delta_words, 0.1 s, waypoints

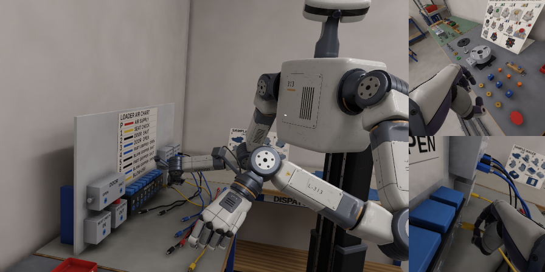R -140 527 1563, -30 91 27, 32 -17 93, 0, tips 16 36 107, 19 50 109, 7 46 62, -10 43 56, -22 42 51. L 16 345 653, -31 93 18, 52 0 86, 18, tips 17 -24 106, 17 -70 107, 6 -44 74, -10 -40 66, -22 -39 60. Base. Camera 574, 1 16 99, 100 -7 0

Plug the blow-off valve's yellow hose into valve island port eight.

R left 16 up 2 away 4 tipaway 0 open 1t506527480i507476477m500500500r500500499l500501500 L left 1 ccw 1 open 1t500501500m500500500r500500500l500500500 B500500500
